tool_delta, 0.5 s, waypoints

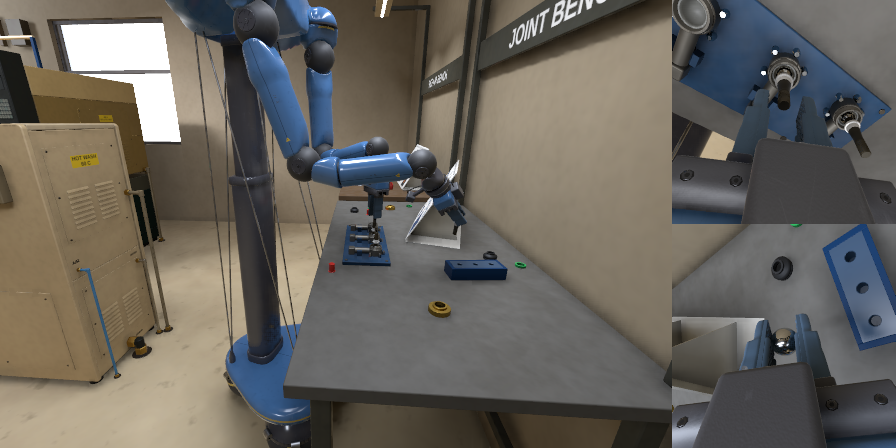R 363 265 866, 64 72 27, -15 46 -87, 23. L 137 306 1047, 0 100 -1, 36 -1 -93, 28. Base. Camera 424, 0 31 95, 100 0 0

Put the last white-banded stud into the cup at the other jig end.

R418441431550506540477 L518496434482466484500 B500500500
